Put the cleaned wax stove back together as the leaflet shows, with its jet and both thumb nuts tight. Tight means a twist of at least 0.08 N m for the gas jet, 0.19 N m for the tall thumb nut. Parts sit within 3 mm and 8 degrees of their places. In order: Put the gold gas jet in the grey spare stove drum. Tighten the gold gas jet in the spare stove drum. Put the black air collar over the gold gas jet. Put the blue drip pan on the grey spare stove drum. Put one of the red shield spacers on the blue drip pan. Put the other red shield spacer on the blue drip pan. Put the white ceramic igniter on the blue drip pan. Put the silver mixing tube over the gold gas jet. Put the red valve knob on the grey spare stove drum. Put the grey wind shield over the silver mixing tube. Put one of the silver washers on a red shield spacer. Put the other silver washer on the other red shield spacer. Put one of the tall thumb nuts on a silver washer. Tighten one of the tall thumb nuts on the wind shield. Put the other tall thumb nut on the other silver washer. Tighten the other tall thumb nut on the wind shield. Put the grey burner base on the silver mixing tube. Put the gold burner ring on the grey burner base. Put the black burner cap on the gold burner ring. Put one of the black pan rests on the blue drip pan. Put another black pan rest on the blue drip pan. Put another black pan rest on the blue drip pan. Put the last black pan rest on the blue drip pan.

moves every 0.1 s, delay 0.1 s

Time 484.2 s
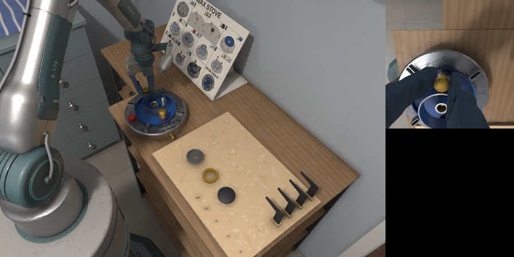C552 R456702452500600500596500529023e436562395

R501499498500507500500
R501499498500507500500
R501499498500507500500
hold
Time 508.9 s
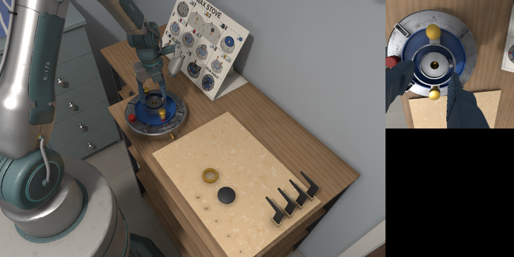C552 R472692434513599504595487529060e439551381

R527498464500498498500
R529500461
R529502462500499499500
R528504462
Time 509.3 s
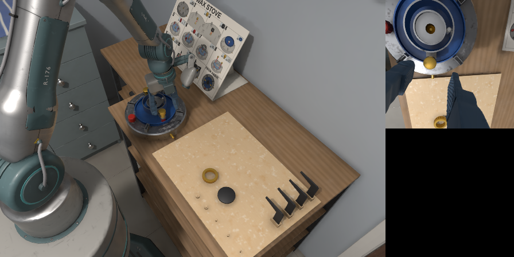C552 R484692419514599505594485531060e446548373

R526507462500499499500
R526509461
R526511460
R526511461
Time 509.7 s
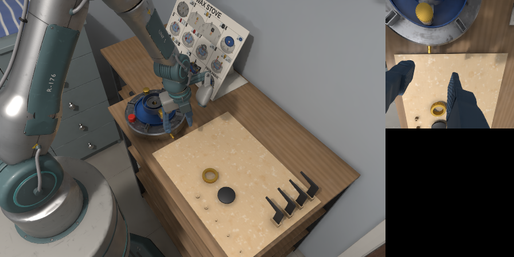C552 R495697402514599505593485532060e455549367

R526511462
R526511462
R526512462
R525513465
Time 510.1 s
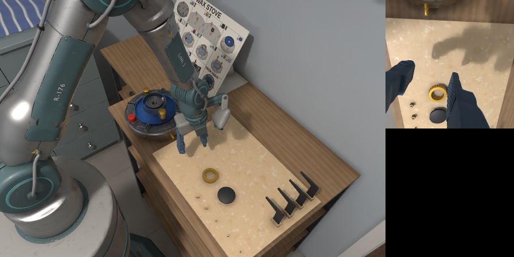C552 R507702386514599505593485532060e465552360

R524514468
R520516474
R516517480
R511517487
